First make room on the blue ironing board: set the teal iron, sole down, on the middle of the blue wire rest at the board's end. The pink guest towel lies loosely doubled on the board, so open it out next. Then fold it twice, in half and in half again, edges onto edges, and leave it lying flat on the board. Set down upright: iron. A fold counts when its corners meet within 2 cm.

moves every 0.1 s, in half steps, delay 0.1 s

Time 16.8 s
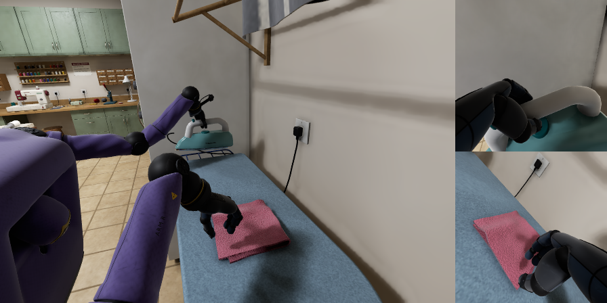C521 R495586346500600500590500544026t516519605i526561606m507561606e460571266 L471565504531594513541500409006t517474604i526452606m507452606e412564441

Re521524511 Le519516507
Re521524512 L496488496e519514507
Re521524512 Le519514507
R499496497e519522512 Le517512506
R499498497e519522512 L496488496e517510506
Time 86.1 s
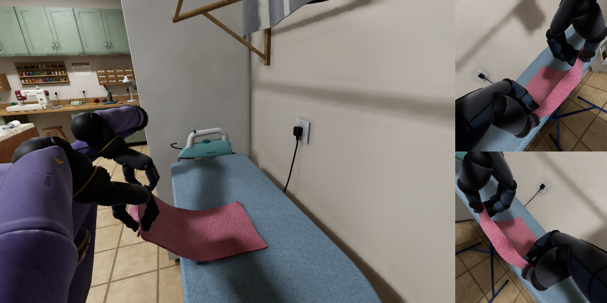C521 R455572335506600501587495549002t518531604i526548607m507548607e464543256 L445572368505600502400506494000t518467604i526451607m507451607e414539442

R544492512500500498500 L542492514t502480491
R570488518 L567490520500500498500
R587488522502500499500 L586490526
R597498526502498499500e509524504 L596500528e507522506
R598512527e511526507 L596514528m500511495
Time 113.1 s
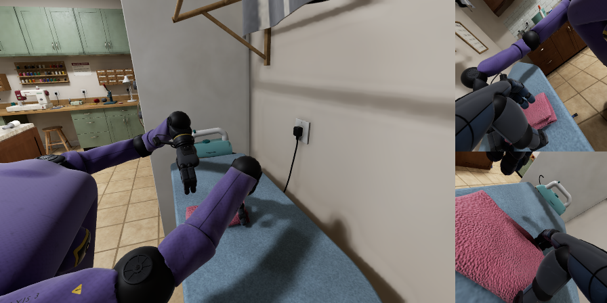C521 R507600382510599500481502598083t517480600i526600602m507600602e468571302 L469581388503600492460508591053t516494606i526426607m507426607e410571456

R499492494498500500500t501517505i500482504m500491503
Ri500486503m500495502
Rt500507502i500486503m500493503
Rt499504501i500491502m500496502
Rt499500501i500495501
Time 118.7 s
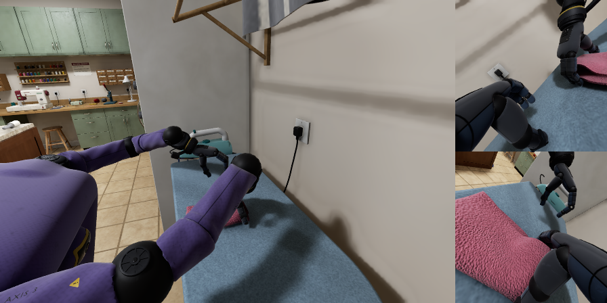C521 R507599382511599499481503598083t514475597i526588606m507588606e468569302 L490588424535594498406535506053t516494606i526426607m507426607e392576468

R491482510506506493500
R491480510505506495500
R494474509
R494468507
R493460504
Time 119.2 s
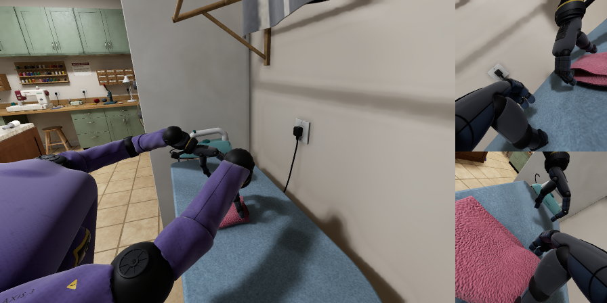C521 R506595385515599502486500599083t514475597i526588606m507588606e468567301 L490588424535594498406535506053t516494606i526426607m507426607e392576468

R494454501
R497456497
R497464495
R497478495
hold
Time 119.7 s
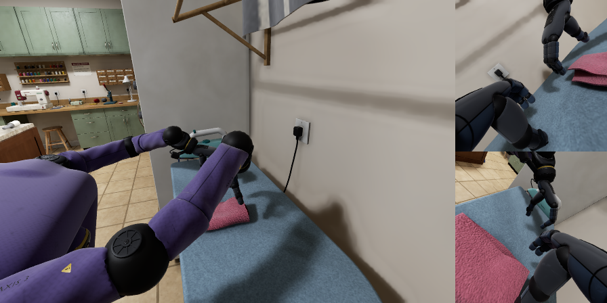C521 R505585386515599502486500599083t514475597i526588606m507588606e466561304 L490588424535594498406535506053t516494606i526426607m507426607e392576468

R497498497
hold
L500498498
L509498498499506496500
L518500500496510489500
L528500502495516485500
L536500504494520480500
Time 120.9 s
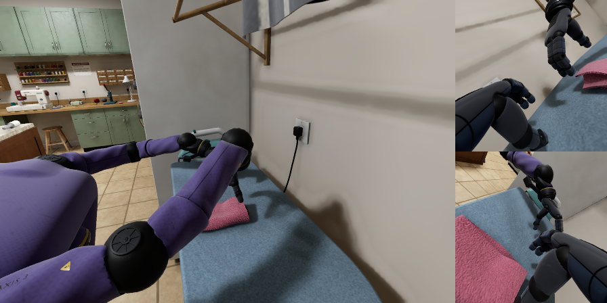C521 R505584386515599502486500599083t514475597i526588606m507588606e466561304 L504589426552583481421556525053t516494606i526426607m507426607e394582466

L538500505495520478500
L528498502496514483500
L518498500497510487500
hold
L500498498
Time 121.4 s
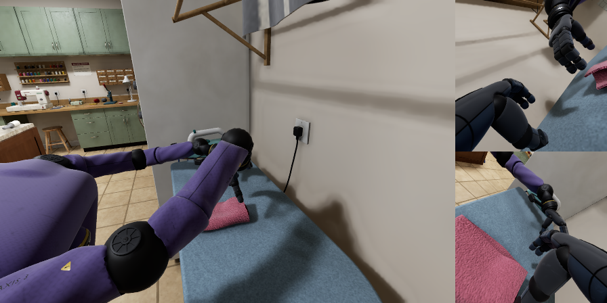C521 R505584386515599502486500599083t514475597i526588606m507588606e466561304 L513590427561572468435569533053t516494606i526426607m507426607e400589461

hold
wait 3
L497494495
hold
hold
hold
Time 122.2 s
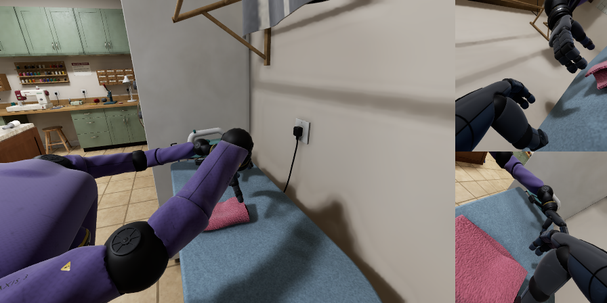C521 R505584386515599502486500599083t514475597i526588606m507588606e466561304 L513590427562572468436569533053t516494606i526426607m507426607e401590461

R498504500495504495500t503524509i500488500m500488500
R499510504488508489500t503525508
R498514508485512486500t502523507i500488500m500488500e489484522
R501514506483512486500t501516502i500489500m500489500e484478523
R499512506484510488500i500495500m500495500
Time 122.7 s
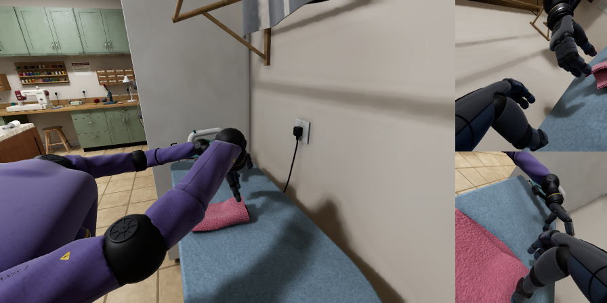C521 R506587388523597492493510599062t516497605i526575606m507575606e465559306 L513590427561572468436569533053t516494606i526426607m507426607e401590461

R499510504488508489500i500495500m500495500
Rt500503498i500497500m500497500
R499498498499502498500t500501500i500499500m500499500
R499498496t500506500i500494499m500496499
Rt500505500i500499500m500499500
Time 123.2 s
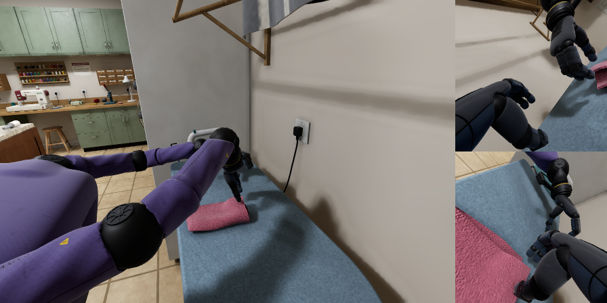C521 R506589389528595484498518598047t517507606i526569607m507569607e463557310 L513590427561572468436569533053t516494606i526426607m507426607e401590461

hold
Rt500506500i500497500m500499500
R497502497t500502500i500501500m500501500
R497508497
R497514495t500499500
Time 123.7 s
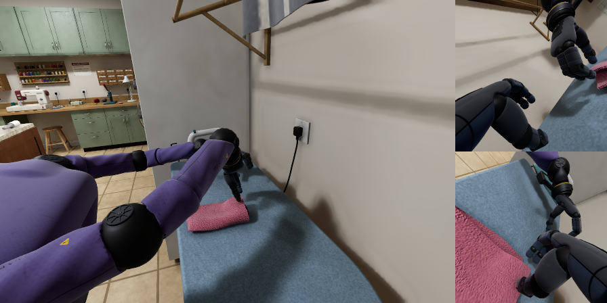C521 R506590389528595483498518598038t517513606i526567606m507567606e463557310 L513590427562572468436569533053t516494606i526426607m507426607e401590461

R497514495
R497514497501500502500
R495512497
R497510497
R497510497
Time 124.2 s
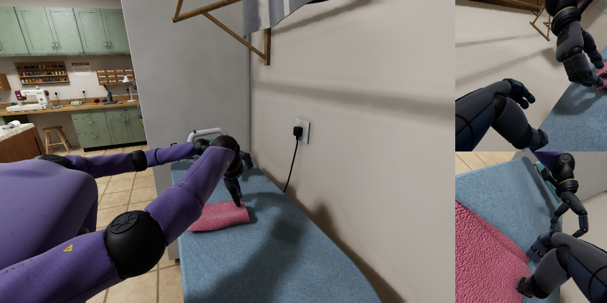C521 R506594389527595484498517599040t517512606i526568606m507568606e464559308 L513590427561572468436569533053t516494606i526426607m507426607e401590461

R497512497
R497512495
R497508495
hold
hold
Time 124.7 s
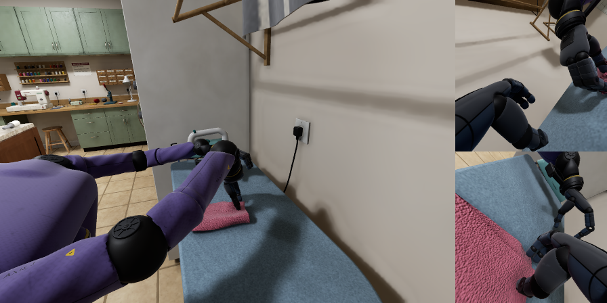C521 R506597388527595484498517599040t516513606i526568606m507568606e465561308 L513589427562572468436569533053t516494606i526426607m507426607e401590461

Rt501506500
Rt502514500
Rt502514500
Rt502512500
hold
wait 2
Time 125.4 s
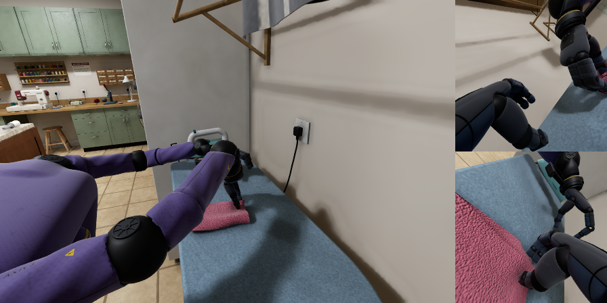C521 R506597388527595484498517598030t517523607i526568606m507568606e465561308 L513590427561572468436569533053t516494606i526426607m507426607e401590461

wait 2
R500494492509496504500
R502490484517492508500
R503492478517492508500
R503494480511494507500 L497496495
R503496480507496506500
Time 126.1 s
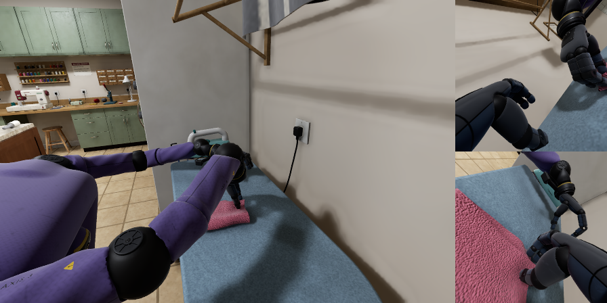C521 R506596386523597493493509599025t519528606i526568606m507568606e467563302 L513590427561572468436569533053t516494606i526426607m507426607e401590461

R501496480505496505500
R503498480503498503500 L499496498
R502498482503498503500
hold
R497498493
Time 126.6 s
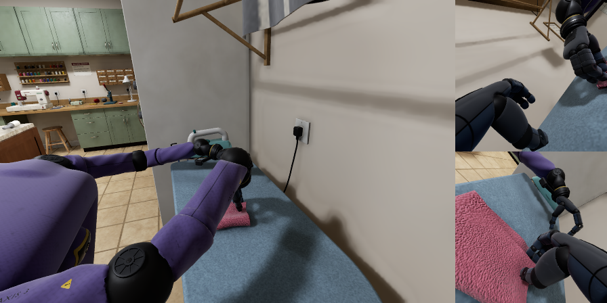C521 R507596382520598498490504599024t519529605i526568606m507568606e469565297 L513590427561572468436569533053t516494606i526426607m507426607e401590461

hold
hold
R499498494
R500498490
R500498492494500499500
R499498496490502498500
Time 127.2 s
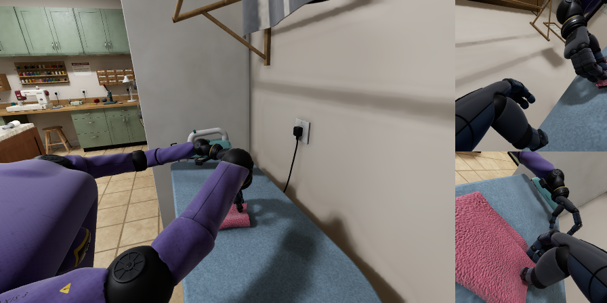C521 R508596381519598498490504599024t519529605i526568606m507568606e469566296 L513589427561572468436569533053t516494606i526426607m507426607e401590461

R496498499489502495500
R496498499489502495500
R496498501492502498500
R495498503
R495498503
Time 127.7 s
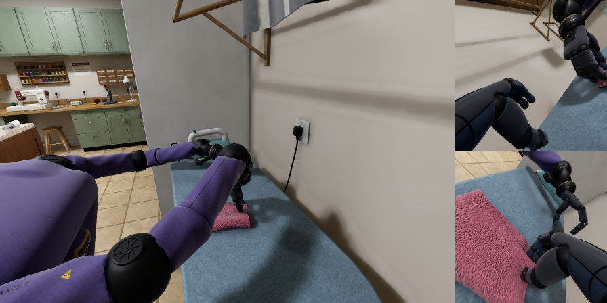C521 R508596381522597489492513599024t519529606i526568606m507568606e468563300 L513589427561572468436569533053t516494606i526426607m507426607e401590461

R495498505
R494498507
R494498507
R495498505
R497498505e493494513
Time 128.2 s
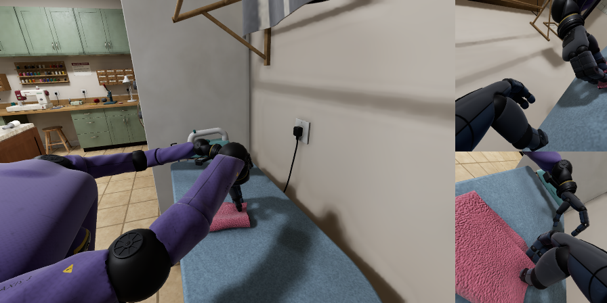C521 R507596383521597489492513599025t518527606i526568606m507568606e467563302 L513590427561572468436569533053t516494606i526426607m507426607e401590461

hold
hold
R497498497
hold
R497498495
R500498492506498501500
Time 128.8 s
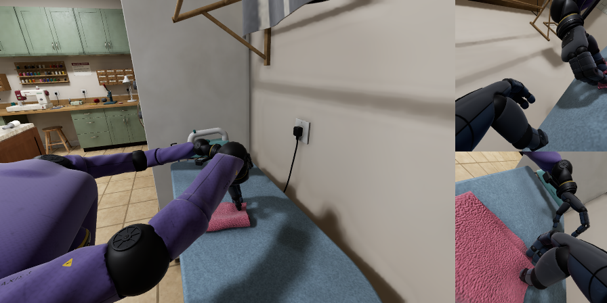C521 R507596384522597489492513599026t518527606i526568606m507568606e466562303 L513590427561572468436569533053t516494606i526426607m507426607e401590461

R501498486513498505500
R502498482511498505500
R502498482
R502498484504500501500
R502498484503500503500
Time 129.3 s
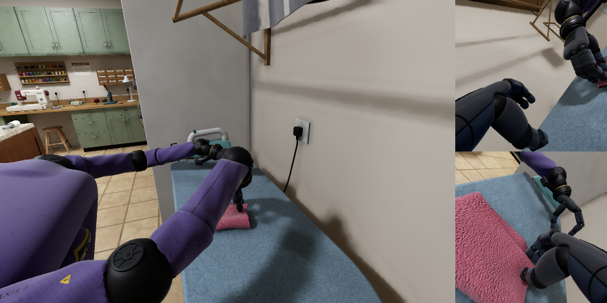C521 R508596381519598496490506599024t519529606i526568606m507568606e469564298 L513590427561572468436569533053t516494606i526426607m507426607e401590461

R502498484
R501498486501500502500
R500498490502500500500
hold
hold
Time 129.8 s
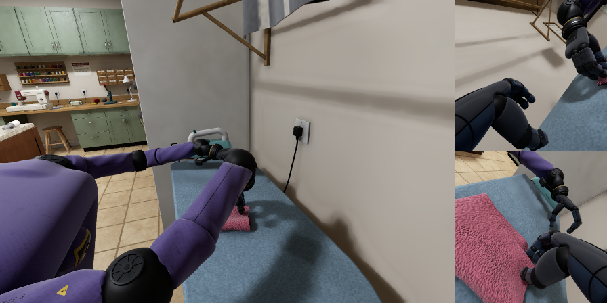C521 R509596379518598498490504599024t519529605i526568606m507568606e470565295 L513589427561572468436569533053t516494606i526426607m507426607e401590461

R497498497
hold
R499498498494500501500
R498498500488502499500
R496498499486502499500
R496500499486502499500
R498500500484502496500
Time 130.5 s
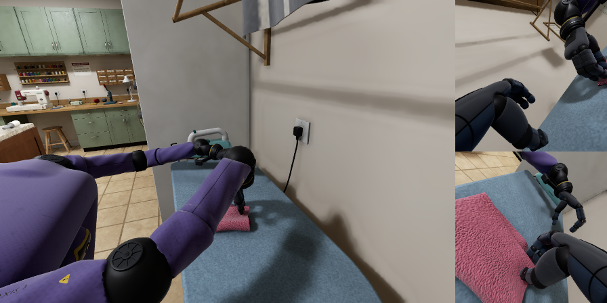C521 R508596379518598490491511599024t519529606i526568606m507568606e468563299 L513589427561572468436569533053t516494606i526426607m507426607e401590461

R498498500486502497500
R496498501492502498500
R495500505
R494500507
R494498509500500500500
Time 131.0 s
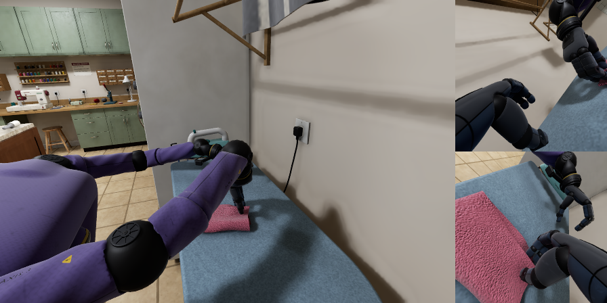C521 R508596380519596481493521598024t519528606i526568606m507568606e466561305 L513589427561572468436569533053t516494606i526426607m507426607e401590461

R494498509
R494498507
R495498503
hold
hold
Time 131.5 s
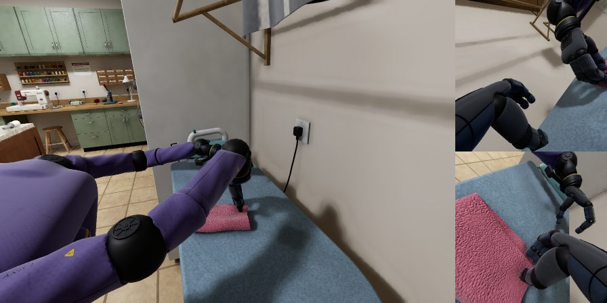C521 R508596382519596481493521598025t519527606i526568606m507568606e464561308 L513590427561572468436569533053t516494606i526426607m507426607e401590461

hold
R495486497506504499500
R493476496513506499500
R490478506513504497500
R486486517511504496500
R482490527509504498500
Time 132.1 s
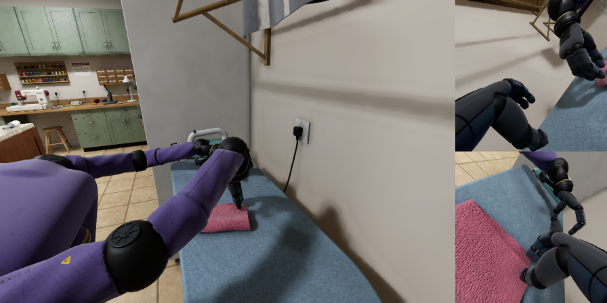C521 R507593383519597487496514599025t519527606i526568606m507568606e466560304 L513589427561572468436569533053t516494606i526426607m507426607e401590461

R485492519506502499500
R492496508
hold
hold
Rt500497500i500503500m500503500
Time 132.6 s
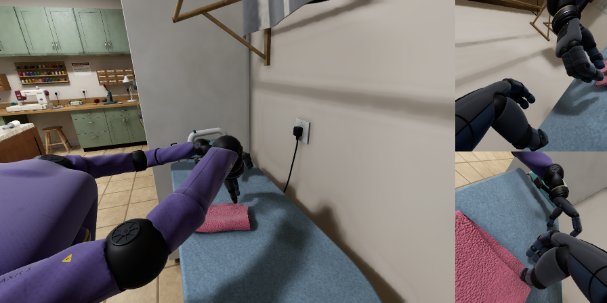C521 R504592388520598491498510599025t519528606i526568606m507568606e466561305 L513590427561572468436569533053t516494606i526426607m507426607e401590461

Rt498487500i500511500m500511500
Rt497477501
Rt496474500
Rt496476498
Rt497478496
Rt498482495
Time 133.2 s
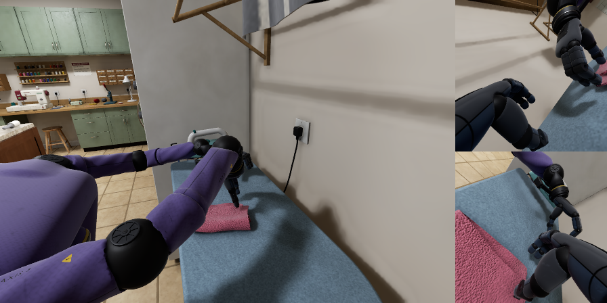C521 R504592388520598491498510599062t515501606i526579606m507579606e466561305 L513590427561572468436569533053t516494606i526426607m507426607e401590461

Rt498486495
Rt498487494
Rt498489494
hold
Rt500495497
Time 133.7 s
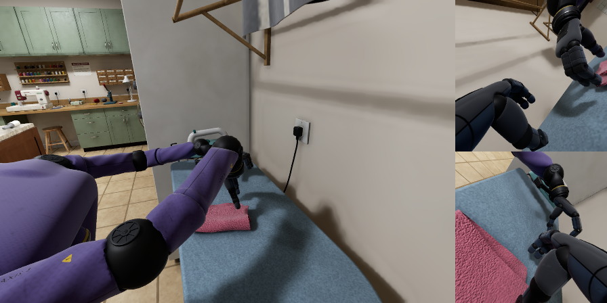C521 R504592388520598491498510599083t511479599i526579606m507579606e466561305 L513590427561572468436569533053t516494606i526426607m507426607e401590461

R497500495
R499514487496500507500
R503526480495498513500
R502526482
R501518486
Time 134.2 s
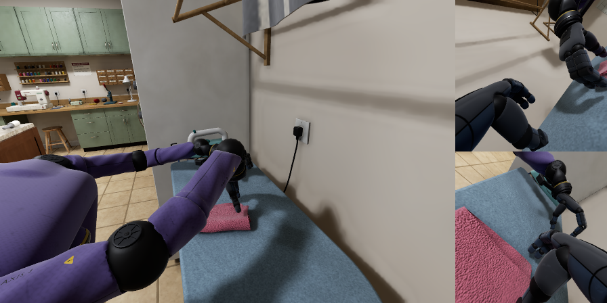C521 R505595386515598489496512599083t512475597i526579606m507579606e466562305 L513589427561572468436569533053t516494606i526426607m507426607e401590461

R501506488e502500499
R501498488
R501496488500500500500
R501498486
R501498486
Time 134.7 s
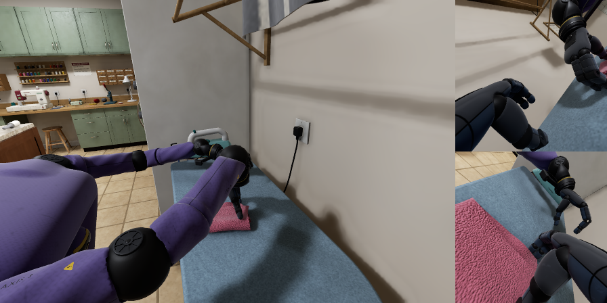C521 R506598383515598489496512599083t512475597i526579606m507579606e467563303 L513589427562572468436569533053t516494606i526426607m507426607e401590461

R501496486
hold
hold
hold
hold
Ri500509500m500509500
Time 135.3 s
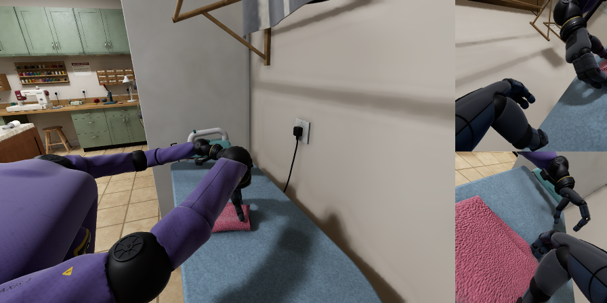C521 R507598381514598488496512599083t512475597i526579606m507579606e468563301 L513590427561572468436569533053t516494606i526426607m507426607e401590461

Ri500511499m500511499
Ri500510499m500510499
Ri500508499m500508499
hold
Ri500504500m500504500
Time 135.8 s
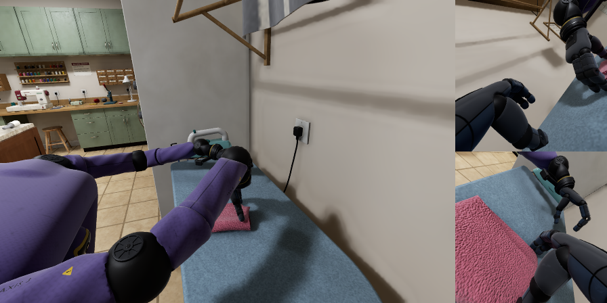C521 R507598381514598488496512599083t512475597i526591606m507591606e468563301 L513590427561572468436569533053t516494606i526426607m507426607e401590460

Ri500504500m500504500
hold
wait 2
R498498491502498500500
R500498484504494501500
R502498482503494503500
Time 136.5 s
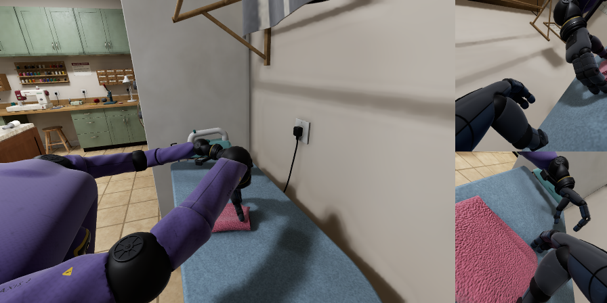C521 R506598381514598489495512599083t512475597i526596605m507596605e468563300 L513590427561572468436569533053t516494606i526426607m507426607e401590461

R502498484503494503500
R502500484506492501500
R502500484504494501500
R500498490502496500500
hold
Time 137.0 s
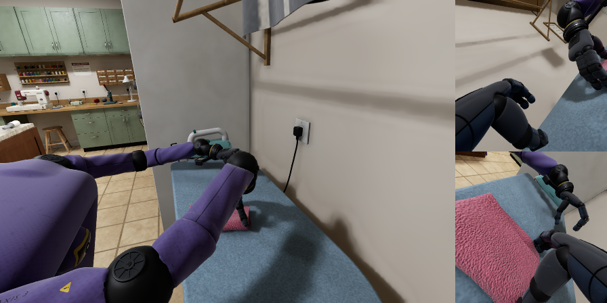C521 R508598377513599493489508599083t512475597i526596605m507596605e469566296 L513590427561572468436569533053t516494606i526426607m507426607e401590461

hold
Rt500501500
Rt500508504
Rt501514507
hold
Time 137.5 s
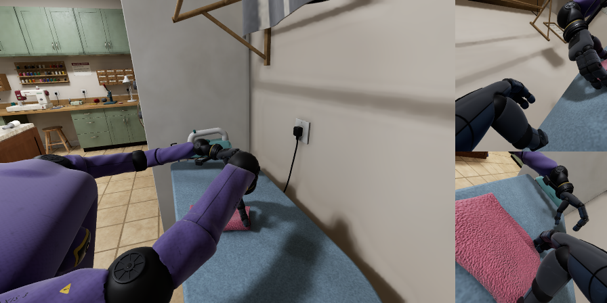C521 R508598377513599494488508599083t512479599i526596605m507596605e469566296 L513590427561572468436569533053t516494606i526426607m507426607e401590461

hold
hold
hold
hold
hold
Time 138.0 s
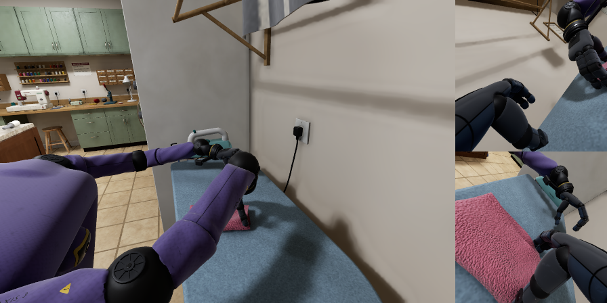C521 R508598377513599494488508599083t513489604i526596605m507596605e469566296 L513590427561572468436569533053t516494606i526426607m507426607e401590461

R496490499
R496480501
R495464503
R496452501
R495438497
R494434492
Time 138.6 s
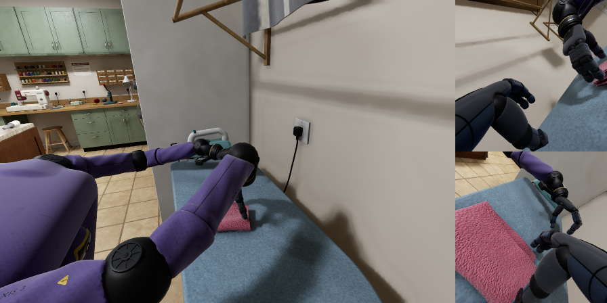C521 R508591378513599494488508599083t513489604i526596605m507596605e468562298 L513590427561572468436569533053t516494606i526426607m507426607e401590461

R496456493
hold
hold
hold
R503532486509500504500
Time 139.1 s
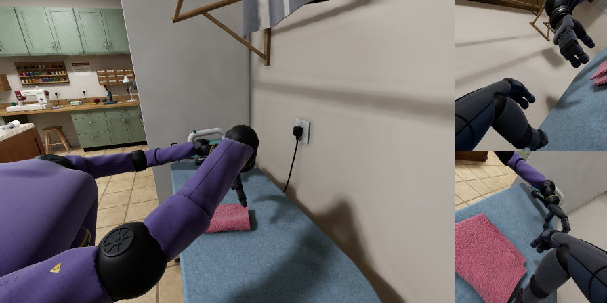C521 R507583377513599494488508599083t513489604i526596605m507596605e467558299 L513590427561572468436569533053t516494606i526426607m507426607e401590460

R511564478516498510500
R511564480513498507500
R500540492
R495524497500500500500
R498514498
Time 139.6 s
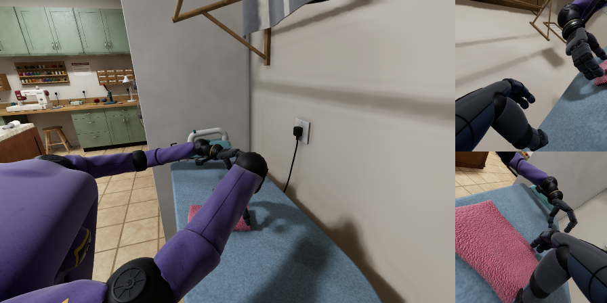C521 R509595375509600502487499599083t513489604i526596605m507596605e470568292 L513590427561572468436569533053t516494606i526426607m507426607e401590461

R499506498
hold
R497498497
hold
hold
R497496497502500500500
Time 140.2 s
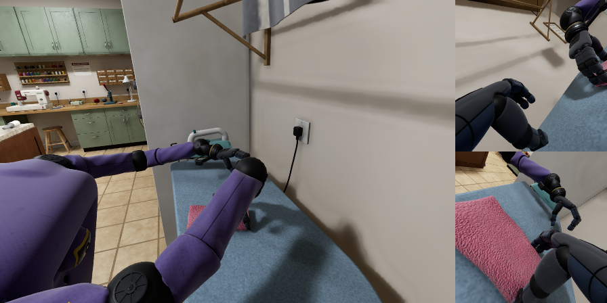C521 R509597375509600501487500599083t513489604i526596605m507596605e470569292 L513589427561572468436569533053t516494606i526426607m507426607e401590460

R497496497504500501500
hold
hold
R499496498i500490502m500490502
hold
hold
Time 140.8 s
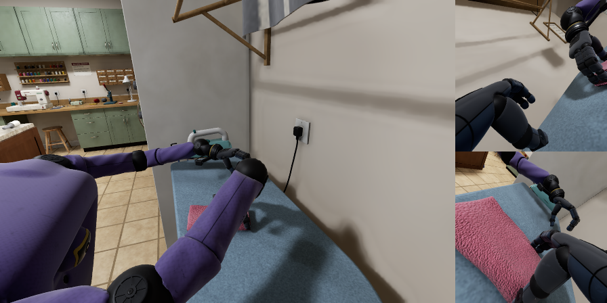C521 R509597375508600503487498599083t513489604i526595606m507595606e471569292 L513590427561572468436569533053t516494606i526426607m507426607e401590461

Ri500494500m500494500
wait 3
Ri500499500m500499500
hold
hold
R496494499493502496500
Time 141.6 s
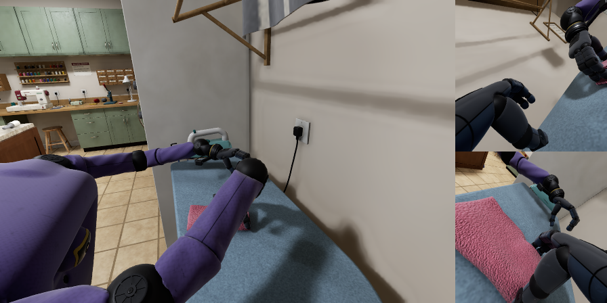C521 R509597375508600503487498599079t513489604i526584607m507584607e470569292 L513590427561572468436569533053t516494606i526426607m507426607e401590461

R496490499483502494500
R494488501481502494500
R496490501481502492500
R496494499489502495500
hold
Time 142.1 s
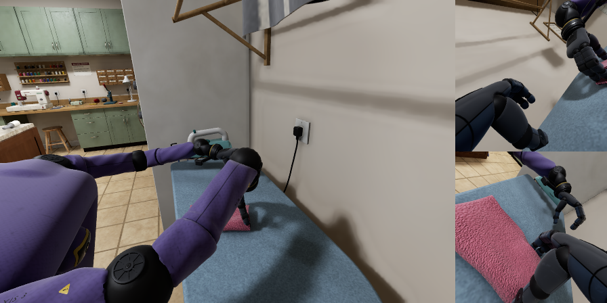C521 R509595375513599490489511599079t513489604i526584607m507584607e469565297 L513589427561572468436569533053t516494606i526426607m507426607e401590461

hold
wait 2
Rt502509502
hold
Rt502509502
Rt502509500
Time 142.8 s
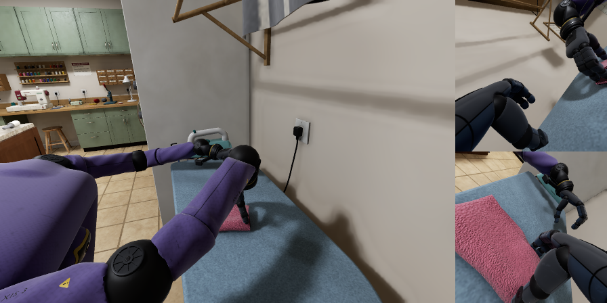C521 R509595375513598488490513599073t514495605i526584607m507584607e469564298 L513590427561572468436569533053t516494606i526426607m507426607e401590460

Rt501508500
hold
hold
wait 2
R497498497502500500500
R496498499504500501500
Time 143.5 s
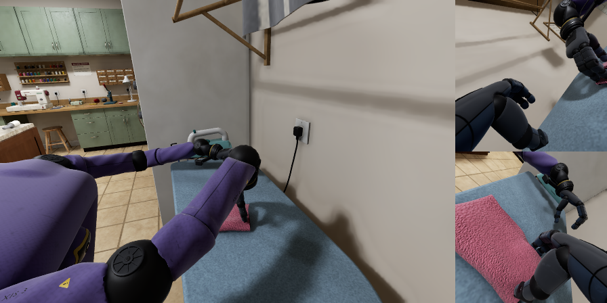C521 R509595375513598488490513599063t515505606i526584607m507584607e469564298 L513590427561572468436569533053t516494606i526426607m507426607e401590460

R498500500504498499500
R498500500504498499500
R496498499506498501500
R496498501506500501500
R498498501504500499500
